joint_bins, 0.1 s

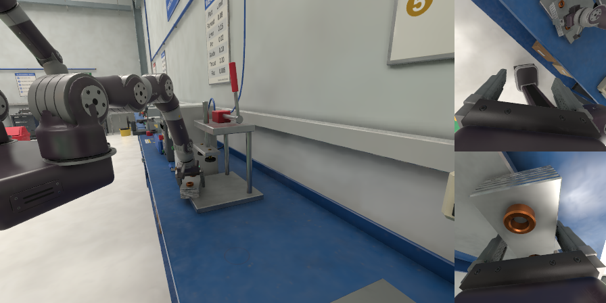R joints -9 85 -13 79 17 8 -32, 613 -94 50, 34 9 -94, -41 91 -6, 94. L joints 20 7 -1 128 28 45 126, 374 224 389, 18 -29 -94, -26 -94 24, 94. Torso joints 931. Camera -249 -650 465, 89 39 -25, 39 -92 -4

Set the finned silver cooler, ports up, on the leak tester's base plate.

128 123 128 135 134 126 122 255 128 128 127 128 128 128 128 255 128
